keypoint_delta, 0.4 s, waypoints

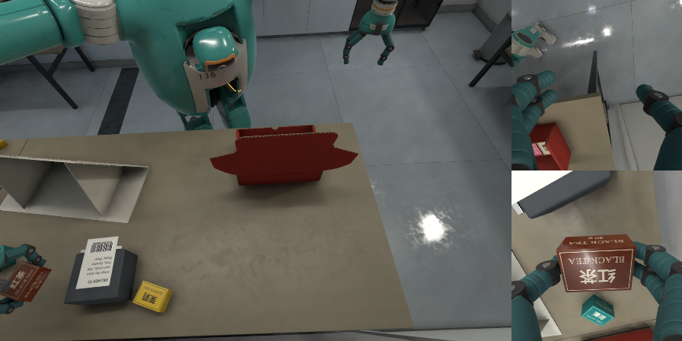R -524 574 74, 0 100 0, -26 0 -96, 63, tips 0 -40 145, 12 40 146, -12 40 146. L 327 519 719, 0 100 0, 98 0 -21, 88, tips 0 53 145, 12 -52 147, -12 -52 147. Base. Camera 1491, -3 86 51, 100 4 0

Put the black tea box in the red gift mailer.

R638487545495501486503501514t500520496i500483497m500483497 L500500500504499499495499501t500500500i500500500m500500500 B500500500
